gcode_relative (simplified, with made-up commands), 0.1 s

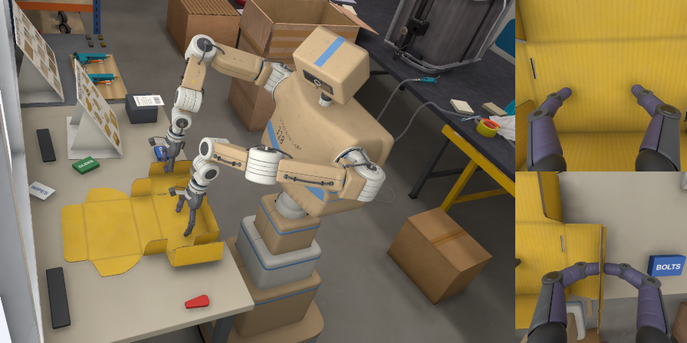R 432 -232 861, 14 -7 -99, -9 -99 6, 0, tips 0 -6 129, 0 10 130. L 431 -9 818, 21 -1 -98, -7 -100 -1, 93, tips 0 55 146, 0 -54 147. Base. Camera 862 961 1942, -44 -64 -62, -89 41 21

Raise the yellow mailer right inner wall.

T1 G91 G1 X0.4 Y8.6 Z6.6 A-2.3 B0.3 C0.0 S0.0
T2 G91 G1 X0.0 Y0.0 Z0.0 A0.0 B0.0 C0.0 S77.9
T2 M100 (thumb) 0.0 0.8 0.9
